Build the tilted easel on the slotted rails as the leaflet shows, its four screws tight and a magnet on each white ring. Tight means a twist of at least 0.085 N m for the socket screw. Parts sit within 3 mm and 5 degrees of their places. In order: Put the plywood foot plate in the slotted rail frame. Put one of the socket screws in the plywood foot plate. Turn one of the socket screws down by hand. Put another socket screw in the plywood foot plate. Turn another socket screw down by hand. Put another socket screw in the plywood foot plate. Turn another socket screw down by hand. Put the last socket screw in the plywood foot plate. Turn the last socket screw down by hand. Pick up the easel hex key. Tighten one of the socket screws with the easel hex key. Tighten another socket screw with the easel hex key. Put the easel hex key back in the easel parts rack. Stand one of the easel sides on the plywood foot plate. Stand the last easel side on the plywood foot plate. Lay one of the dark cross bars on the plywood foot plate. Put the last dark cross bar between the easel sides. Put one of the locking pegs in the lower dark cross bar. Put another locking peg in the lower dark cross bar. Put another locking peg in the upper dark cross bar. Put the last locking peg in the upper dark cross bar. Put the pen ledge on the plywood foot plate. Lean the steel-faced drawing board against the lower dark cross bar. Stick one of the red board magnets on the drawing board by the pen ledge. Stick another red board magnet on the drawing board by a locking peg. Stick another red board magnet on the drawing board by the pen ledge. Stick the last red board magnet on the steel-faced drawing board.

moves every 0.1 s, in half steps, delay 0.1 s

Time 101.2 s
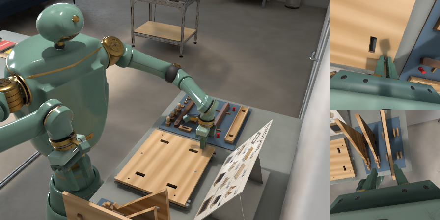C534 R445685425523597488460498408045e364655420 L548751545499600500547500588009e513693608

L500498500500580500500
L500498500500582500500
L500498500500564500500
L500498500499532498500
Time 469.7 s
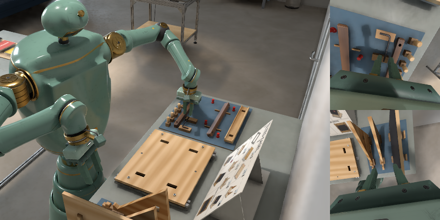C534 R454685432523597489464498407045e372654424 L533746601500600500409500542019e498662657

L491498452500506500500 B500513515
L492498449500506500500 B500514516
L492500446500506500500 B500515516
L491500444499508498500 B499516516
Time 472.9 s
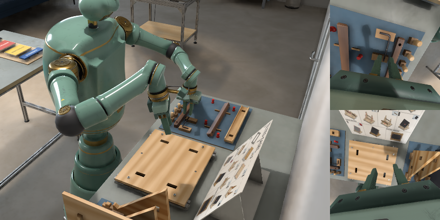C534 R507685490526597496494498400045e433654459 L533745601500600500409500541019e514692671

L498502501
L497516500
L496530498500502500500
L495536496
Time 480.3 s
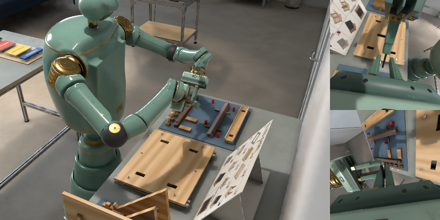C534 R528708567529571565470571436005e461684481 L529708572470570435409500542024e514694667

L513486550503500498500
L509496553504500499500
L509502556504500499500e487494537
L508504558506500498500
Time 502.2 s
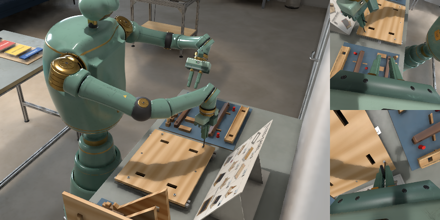C534 R548737545501600499565500576005e482681515 L535707601473576441409500542024e509686688

hold
R500504500
hold
R500500500
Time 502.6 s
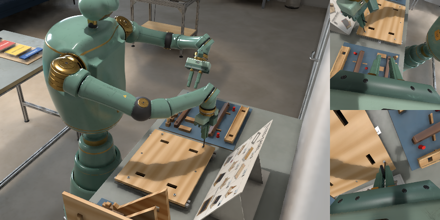C534 R548737545501600499565500576005e482681516 L535708601473576441409500542024e509686688

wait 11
R500502500
hold
R500502500500504500500
R500504500500510500500
R500504500500514500500
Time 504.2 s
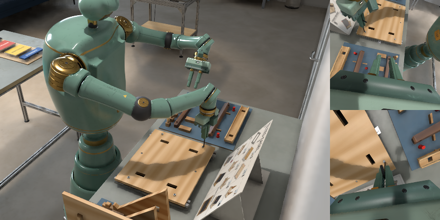C534 R548737545501600499566500575005e482681516 L535707601473576441409500542024e509686688

R497502500500516500500
R497502500500518500500
R499504498500518500500
R500504500500518500500
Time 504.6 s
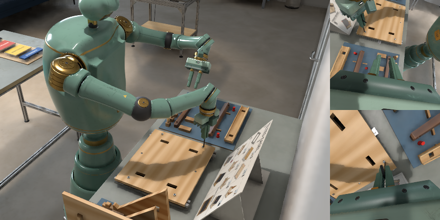C534 R548737545501600499573500569005e482681515 L535708601473576441409500542024e509686688

R500502500500518500500
R497502500500516500500
R497504500500516500500
R497504500500518500500
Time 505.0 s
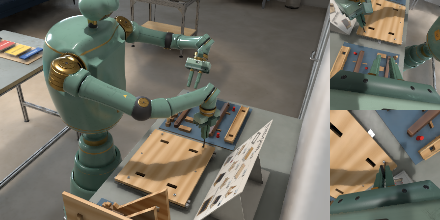C534 R548737545501600499582500558005e482681515 L535708601473576441409500542024e509686688

R499502498501518502500
R499502498501516502500
R499504498500516500500
R499504498500518500500
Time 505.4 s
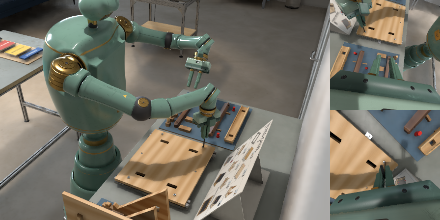C534 R548737545501600500588500547005e482680515 L535708601473576441409500542024e509686688

R499502498500518500500
R500502500498518501500
R500504500498516501500
R499504498500516500500
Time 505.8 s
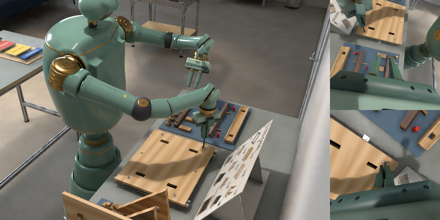C534 R548737545501600499593500536005e482680515 L535708601473576441409500542024e509686688

R499502498500518500500
R499502498500518500500
R499504498500518500500
R499504498500516500500
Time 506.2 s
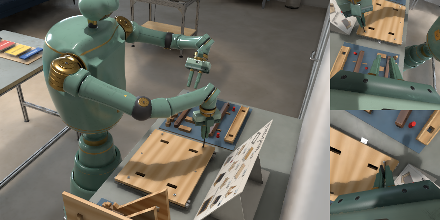C534 R548737545501600499597500525005e482680516 L535708601473576441409500542024e509686688

R499502498500516500500
R497504500500518500500
R497504500500518500500
R498504501498516501500
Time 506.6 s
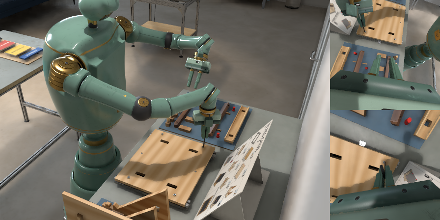C534 R548737545501600499599499512005e482680515 L535708601473576441409500542024e509686688

R500502500500516503500
R499504498501518502500
R499504498500518500500
R499502498500516500500
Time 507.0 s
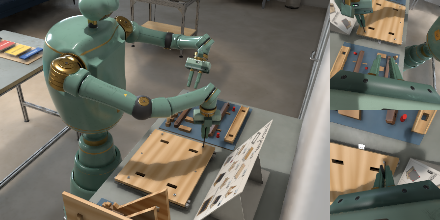C534 R548737545500600499600500500005e482680516 L535708601473576441409500542024e509686688

R499504498500516500500
R499504498500518500500
R499502498500518500500
R499504498500518500500
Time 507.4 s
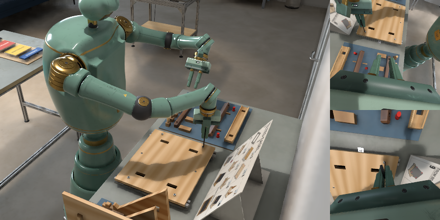C534 R548737545500600499599500488005e482680515 L535707601473576441409500542024e509686688

R500504500498516501500
R500504500498516501500
R499502498500518500500
R499504498500518500500
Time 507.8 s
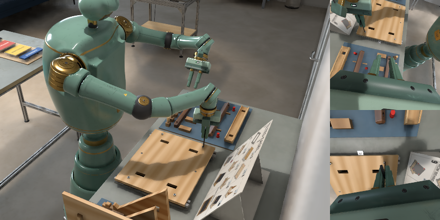C534 R548737545500600499598500478005e482679516 L535707601473576441409500542024e509686688

R499504498500516500500
R497504500500516500500
R497504500500518500500
R497502500500518500500
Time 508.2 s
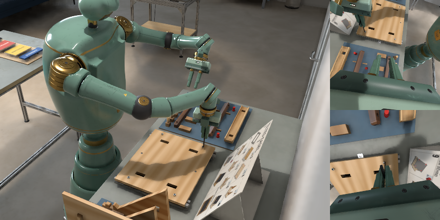C534 R548737545500600499594500465005e482679516 L535707601473576441409500542024e509686688

R497504500500518500500
R499504498501516502500
R499504498501516502500
R499504498500518500500
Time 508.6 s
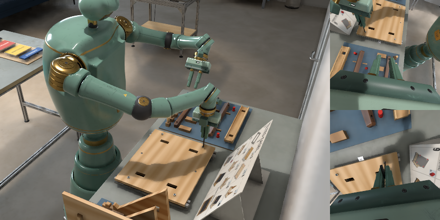C534 R548737545500600499589500454005e482679515 L535707601473576441409500542024e509686688

R500502500498518501500
R500504500498518501500
R499504498500516500500
R499504498500516500500
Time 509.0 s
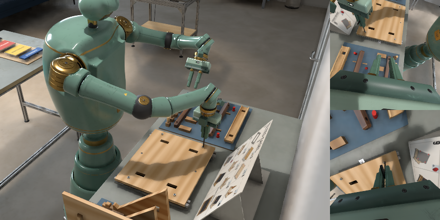C534 R548737545499600499582500443005e483679516 L535707601473576441409500542024e509686688

R499502498500518500500
R499504498500518500500
R497504500500516500500
R497504500500516500500
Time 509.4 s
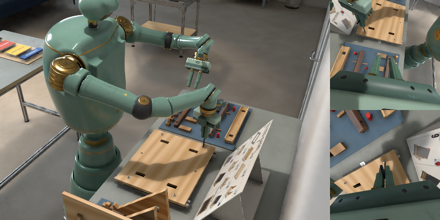C534 R548737545500600499574500433005e482679516 L535707601473576441409500542024e509686688

R497504500500516500500
R497504500500518500500
R497504500500518500500
R499504498501516502500
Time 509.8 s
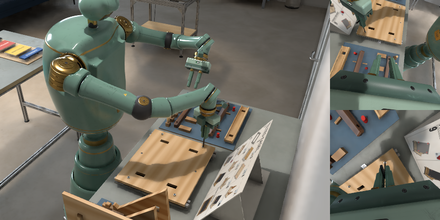C534 R548737545500600499566499425005e482679515 L535707601473576441409500542024e509686688

R499504498501516502500
R500504500498518501500
R500502500498518501500
R500504500500518500500
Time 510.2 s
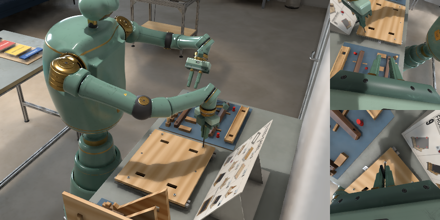C534 R548737545499600499556500417005e483679515 L535707601473576441409500542024e509686688

R499504498502516499500
R500504500500516500500
R500502500500518500500
R500504500500518500500
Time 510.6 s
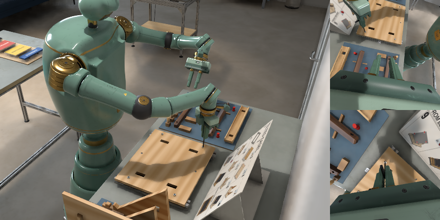C534 R548737545499600500546500411005e483679516 L535707601473576441409500542024e509686688

R499504498500516500500
R499502498500516500500
R499502498500518500500
R499504498500518500500
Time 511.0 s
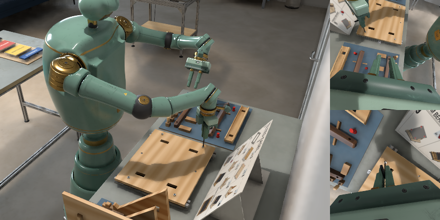C534 R548737545499600500535500406005e483679515 L535707601473576441409500542024e509686688

R499504498500516500500
R499502498500516500500
R499502498500518500500
R499504498500518500500
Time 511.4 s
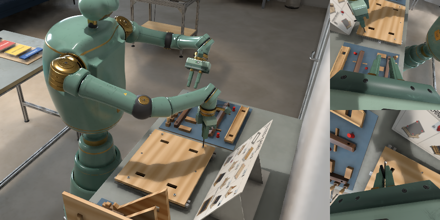C534 R548737545499600500523500403005e483678515 L535707601473576441409500542024e509686688

R499504498500518500500
R500502500498516501500
R500502500498516501500
R500504500500518500500
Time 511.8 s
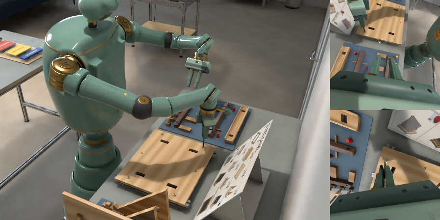C534 R548737545499600500511500401005e483678515 L535707601473576441409500542024e509686688

R500504500500518500500
R499502498500516500500
R497502500500516500500
R497504500500516500500
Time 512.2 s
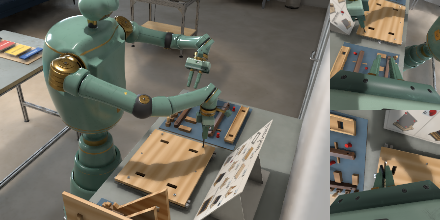C534 R548737545499600500499500400005e483678516 L535707601473576441409500542024e509686688

R499504498500516500500
R499502498500518500500
R499504498500518500500
R500504500500516500500
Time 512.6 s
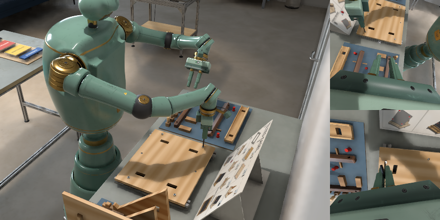C534 R548737545499600500486500401005e483678515 L535707601473576441409500542024e509686688

R499502498500518500500
R499502498500518500500
R499504498500516500500
R499504498500516500500
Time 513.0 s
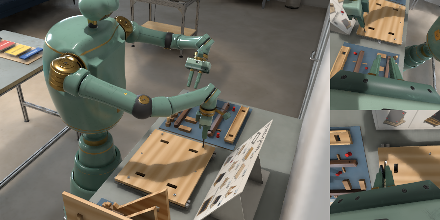C534 R548737545499600500474500403005e483678515 L535708601473576441409500542024e509686688

R499504498500518500500
R499502498500518500500
R499504498500518500500
R500504500500516500500
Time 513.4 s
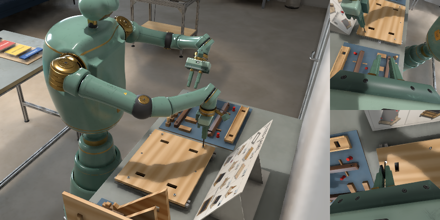C534 R548737545499600501463500407005e483678515 L535707601473576441409500542024e509686688

R500502500498516501500
R500504500498518501500
R500504500500518500500
R499502498502518499500
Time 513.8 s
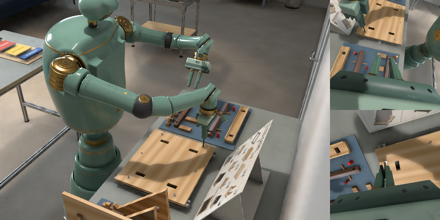C534 R548737545499600500452499412005e483677515 L535707601473576441409500542024e509686688

R499502498500518500500
R499504498500516500500
R499504498500516500500
R499504498500518500500
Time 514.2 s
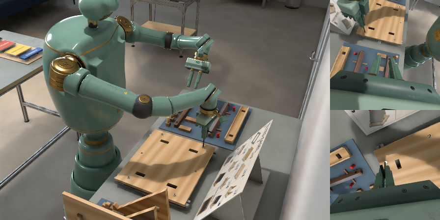C534 R548737545499600501442500419005e483677515 L535707601473576441409500542024e509686688

R499504498500518500500
R499504498500516500500
R499504498500516500500
R499504498500518500500
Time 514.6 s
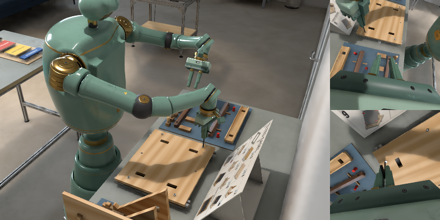C534 R548737545499600501433500426005e483677514 L535707601473576441409500542024e509686688

R500504500498518501500
R500504500498514501500
hold
hold
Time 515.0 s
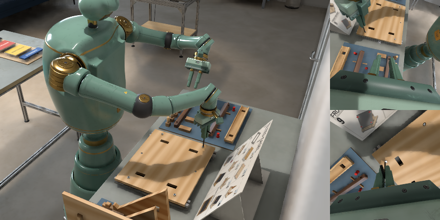C534 R548737545499600500424499435005e483677515 L535707601473576441409500542024e509686688

R500498500
R500496500
R499494498
R497492500
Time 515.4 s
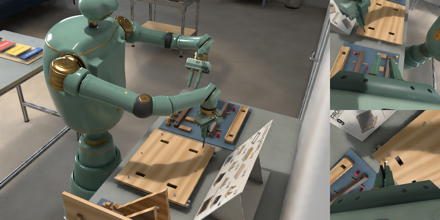C534 R548737545499600500424499435005e483677515 L536708601473576441409500542024e509686688

R499490498
hold
R500498500
hold
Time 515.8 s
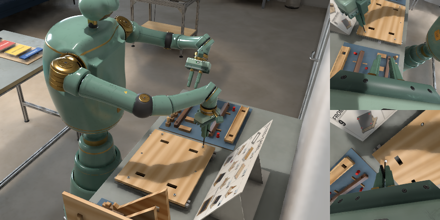C534 R548735545499600501424499435005e483676514 L535707601473576441409500542024e509686688

R498498501500494500500
R500498500500464500500
R500500500500430500500
R497500500500416500500
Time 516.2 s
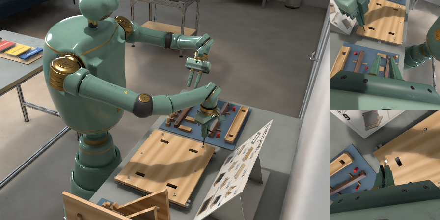C534 R548735545499600500437500423005e483676515 L535707601473576441409500542024e509686688

R497498500500412500500
R499498498500412500500
R500500500500412500500
R498500501500412500500
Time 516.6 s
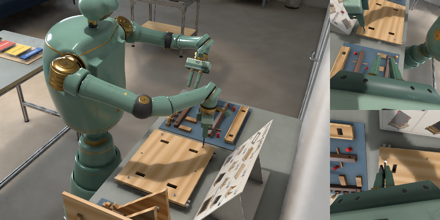C534 R548735545499600500488500401005e483678515 L535707601473576441409500542024e509686688

R498498501500412500500
R500498500500412500500
R500500500500412500500
R498500501500412500500
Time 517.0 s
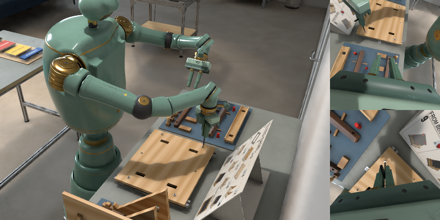C534 R548735545499600499558500418005e483679516 L535707601473576441409500542024e509686688

R498500501500412500500
R500498500500412500500
R500498500500412500500
R500498500500410500500
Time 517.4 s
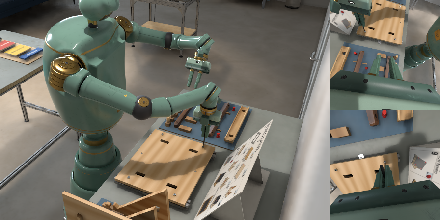C534 R548735545499600499595500470005e482680517 L535708601473576441409500542024e509686688

R499500498502418499500
R499500498502448499500
hold
hold
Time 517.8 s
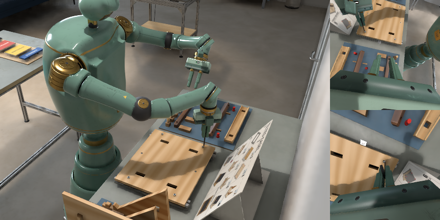C534 R548735545500600500598500517005e482681516 L535708601473576441409500542024e509686688

hold
R498498501
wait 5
R497498500500498500500
hold
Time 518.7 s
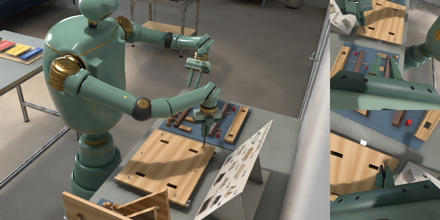C534 R548735545500600499598500517005e482681516 L535708601473576441409500542024e509686688

R499500498
hold
hold
R498498501
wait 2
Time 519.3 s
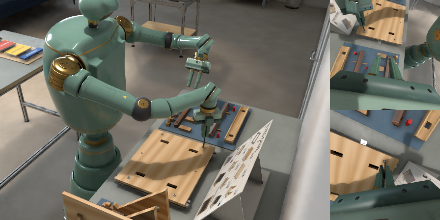C534 R548735545500600500598500518005e482681516 L535708601473576441409500542024e509686688

hold
R500500500
R500502500
R498504501
R497504500
R499504498
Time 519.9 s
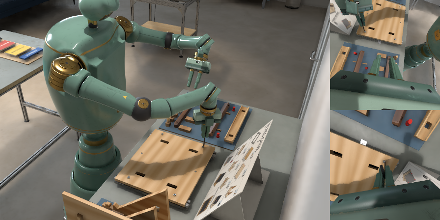C534 R548736545500600500598500518005e482682516 L535708601473576441409500542024e509686688

R500504500
R498504501
R498504501
R499506498
